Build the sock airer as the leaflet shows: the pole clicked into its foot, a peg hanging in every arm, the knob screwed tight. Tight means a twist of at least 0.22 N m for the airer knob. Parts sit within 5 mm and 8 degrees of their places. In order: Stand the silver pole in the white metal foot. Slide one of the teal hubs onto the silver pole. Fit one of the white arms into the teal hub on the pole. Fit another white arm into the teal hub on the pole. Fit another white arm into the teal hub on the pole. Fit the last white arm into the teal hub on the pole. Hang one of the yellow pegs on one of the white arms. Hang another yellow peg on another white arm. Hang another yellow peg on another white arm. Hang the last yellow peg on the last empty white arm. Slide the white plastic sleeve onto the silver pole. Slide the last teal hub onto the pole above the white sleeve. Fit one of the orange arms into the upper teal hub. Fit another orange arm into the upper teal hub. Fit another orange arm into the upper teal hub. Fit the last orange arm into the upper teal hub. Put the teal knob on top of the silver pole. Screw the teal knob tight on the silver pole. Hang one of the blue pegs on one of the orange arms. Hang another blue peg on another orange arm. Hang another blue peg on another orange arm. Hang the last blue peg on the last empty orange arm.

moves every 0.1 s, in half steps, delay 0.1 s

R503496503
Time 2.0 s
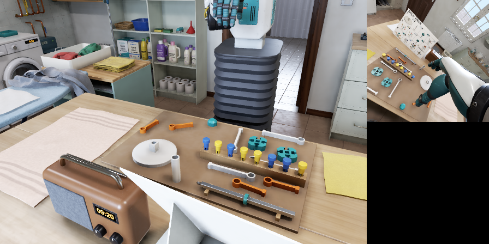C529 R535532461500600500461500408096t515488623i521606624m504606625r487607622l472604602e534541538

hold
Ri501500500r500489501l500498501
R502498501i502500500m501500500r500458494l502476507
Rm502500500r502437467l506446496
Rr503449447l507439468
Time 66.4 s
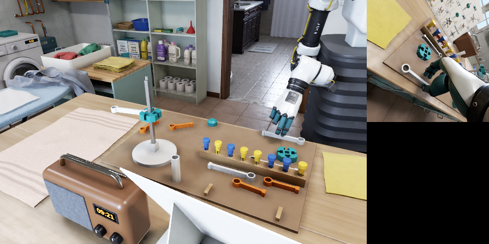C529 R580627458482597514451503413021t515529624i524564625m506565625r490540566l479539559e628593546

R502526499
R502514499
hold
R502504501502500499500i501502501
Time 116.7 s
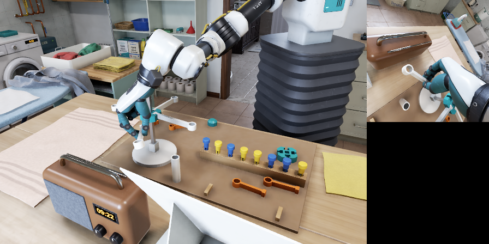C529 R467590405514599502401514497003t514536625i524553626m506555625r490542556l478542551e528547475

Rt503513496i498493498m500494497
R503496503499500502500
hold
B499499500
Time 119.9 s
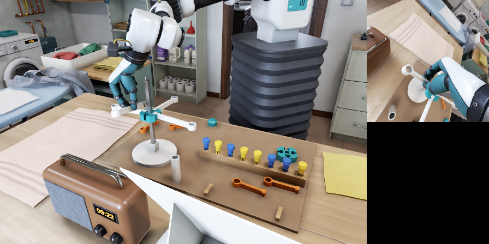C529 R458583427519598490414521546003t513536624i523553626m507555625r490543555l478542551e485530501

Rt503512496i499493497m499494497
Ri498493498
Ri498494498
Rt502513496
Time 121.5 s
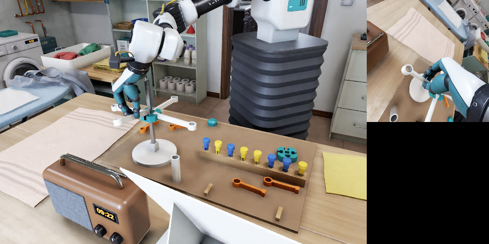C529 R459588426519598490416521550003t514535625i524553626m506554625r490543555l478542551e488538500

R501500502507500496500t502516495m500493497
R504502501507500496500t502518494i497491496m500492496
R502502501507500498500
R504502501507500496500t502516495m499493497
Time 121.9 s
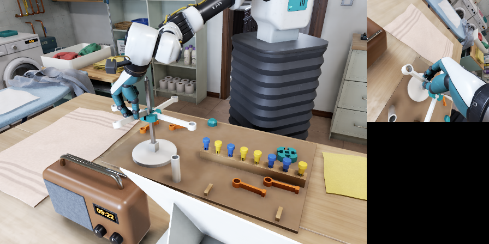C529 R459589426522597495417521551003t514536625i524553626m507554625r490543555l478542551e494545494

R504502501507500496500t503517494m499492496
R502502501507500496500
R502502501507500496500m499492496
R502502501507500498500
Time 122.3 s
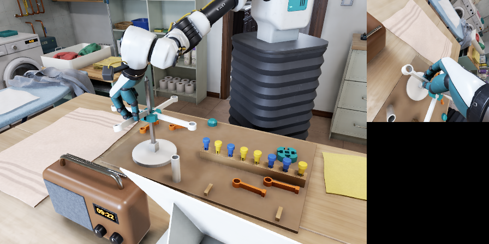C529 R459590426525597500417521552003t514536625i523553626m507554625r490543555l478542551e500548488

R501502502507500498500t502512497i499493498m499494498
R501502502507500498500
R501500504506500500500m499494497
R498498506t502513496
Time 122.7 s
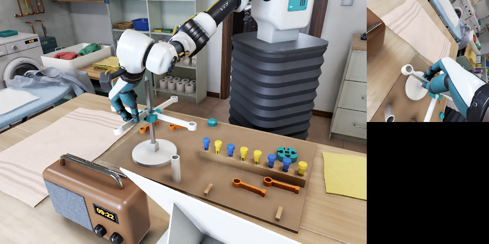C529 R458591426527596505418520553003t514535625i524552626m507554626r490543555l478542551e505548482

R500496506504500507500
R503496505506500514500
R508498502507500517500
R508498502508500515500
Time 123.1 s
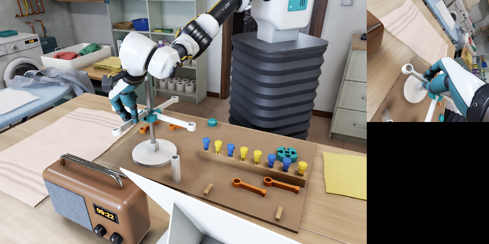C529 R458591426520598509417512554003t514535625i524553626m506554625r490543555l478542551e508550480

R508498502508500515500
R508498502510500516500
R508498502510502516500
R508500502508500515500
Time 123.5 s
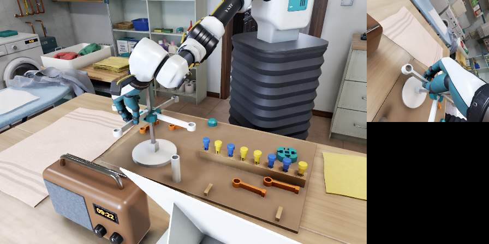C529 R459592426509598516416499555003t514535625i524553626m506554625r490543555l478542551e513552477

R507500504t502515495i498492497
R507502504501500504500t501513496i498493497m500495498
Rt501514496
Rt502516495i497492497m499494497
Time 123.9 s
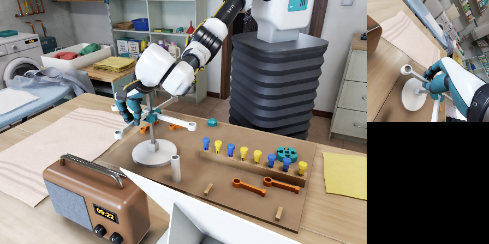C529 R459593425505598518416494555003t514535625i525553626m507554625r490543555l478542551e515553476

Rt501514495i498493497m499494497
hold
Rt502515495i498492497
R502498507t502518494i497491496m499493496
R502502507t502516495i497492497m499493497
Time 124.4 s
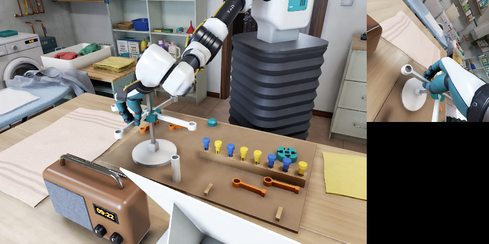C529 R459593425505598518416494555003t514536625i525553626m506554625r490543555l478542551e515553476

R503506505t502517494i497491496
R503506505m500493497
R505504506
R505502506t502515495i498492497m500494497
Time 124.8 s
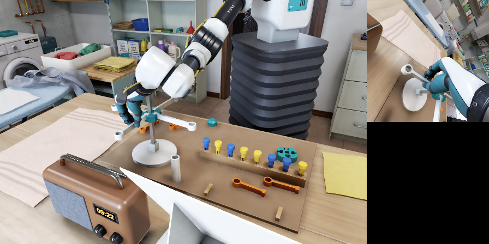C529 R459594425505598518416495555003t514536625i524553626m506554625r490543555l478542551e515553476

R503502505t502513496
R503500505t502515495
Rt502517495i498491497m499493497
Rt502517494
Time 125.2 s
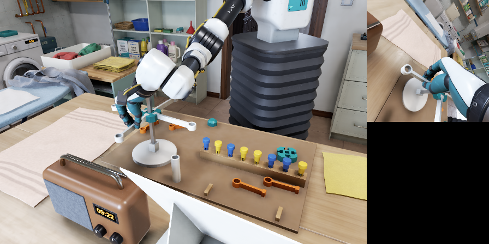C529 R459595425505598518416495555003t514536625i524553626m507554625r490543555l478542551e515553476

hold
Rt501513496i498493497m499494497
R503496505t500504499i499498499m500498499
R503494505t500499500i500501500m500501500
Rt500497500i500503500m500503500
Rt500495500i500506500m500505500
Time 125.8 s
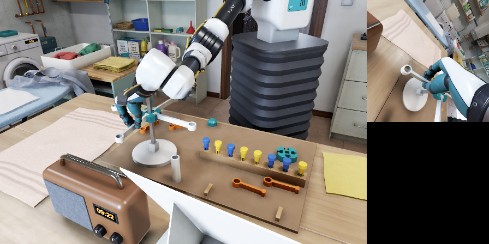C529 R459595425505598518416495555007t514534625i524555626m507556625r490543555l478542551e515553476

Rt500491499i500514500m500510500r500498504l500498504
Rt501495499i500510499m500508500l500499503
Ri500505499r500498507l501498506
Rt501501500m500501500r500499503
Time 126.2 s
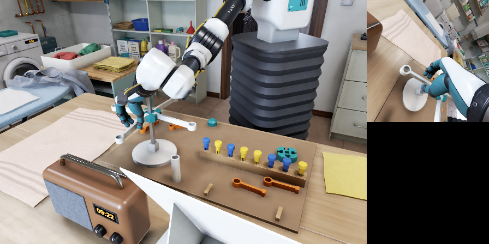C529 R459595425505598518416495555023t515527624i524566625m507565625r490541560l478540555e515553476

Rr500500502l500500503
Rr500500502l500500502
Rt500501500
Rr500500502
Rr500500502l501500501
hold
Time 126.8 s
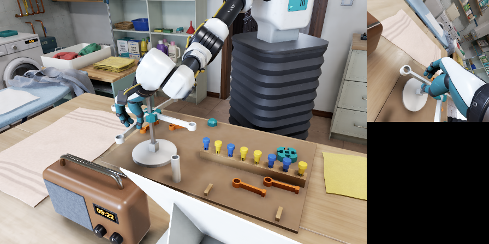C529 R459595425505598518416495555021t515529624i524565625m507565625r490541565l479539559e515553476

hold
Rr500499501
hold
R504494507
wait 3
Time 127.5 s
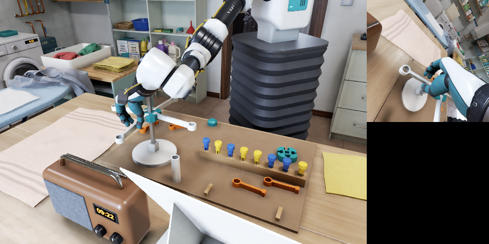C529 R459595426505598518416495555021t515529624i524565625m507565625r490540566l479539559e515554477

R506476500500498500500t500493500i500506500m500507500
R513458491500492500500t500492500i500508500m500508500
R537456469498478499500
R566468449497464497500
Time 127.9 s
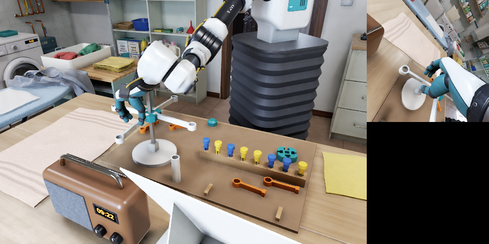C529 R462589423504598518413495549035t515522624i524572625m507572625r490540566l479539559e515553476

R596486437495448494500
R612500436495436494500
R612514446495428496500
R607518457493426496500
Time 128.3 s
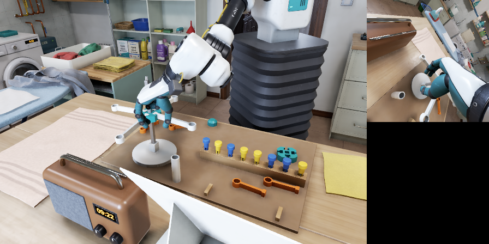C529 R483589409500599516400499508037t515521624i524573625m507573625r490540566l479539559e523562477

R603522471494426494500
R603522479494426492500
R605524486494424494500
R605524492494424494500
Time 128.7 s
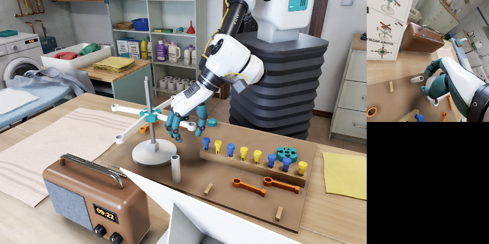C529 R503594404497599510410502456037t515521624i524573625m507573625r490540566l479539559e526572486

R605526505494426494500
R608526516494426492500
R614528531494426492500
R616530537494428492500
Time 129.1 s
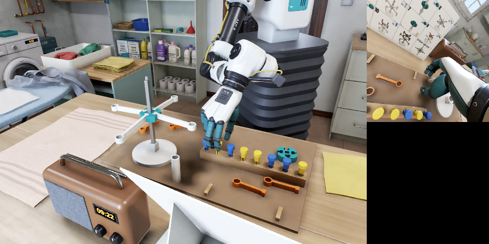C529 R526600406497600505445502417037t515521624i524573625m507573625r490540566l479539559e527580498

R611528542494436494500
R600522543495448494500
R574516537497464495500
R549512530499478496500
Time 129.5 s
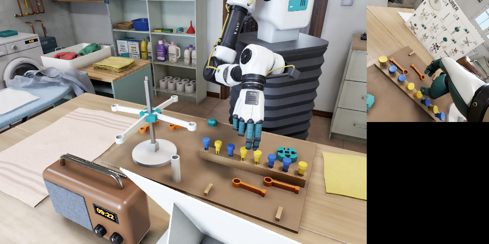C529 R545605413499600500479500402037t515521624i524573625m507573625r490540566l479539559e532587509

R524506518501490498500
R508500507500496500500
hold
hold
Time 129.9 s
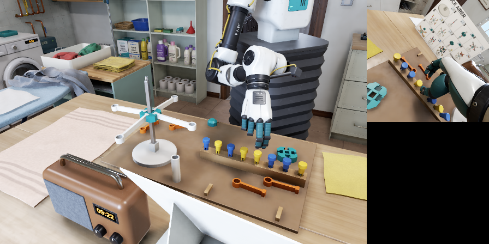C529 R548606415499600500484500401037t515521624i524573625m507573625r490540566l479539559e533588511

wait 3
R502498499
hold
R502498499
hold
